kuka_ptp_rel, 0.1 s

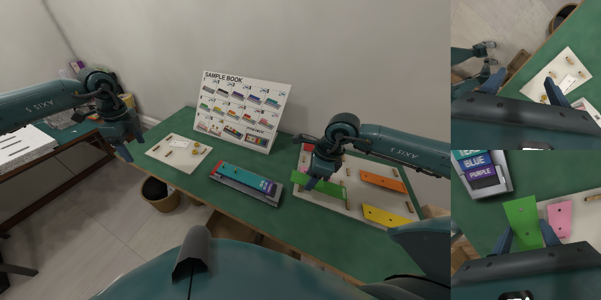R joints 56 77 -63 121 -100 89 -12, 363 -337 949, 0 0 -100, 81 -58 0, 54. L joints 94 43 -91 88 -87 92 -53, 515 224 1032, 0 0 -100, 99 -14 0, 80. Torso joints 434. Base. Camera 111 -13 1366, 72 -11 -68, -16 -99 0

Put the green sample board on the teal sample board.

R: PTP_REL {A1 2.20, A2 -3.87, A3 -1.54, A4 -0.84, A5 -0.49, A6 1.50, A7 2.75}
R: GRIP(44.1)
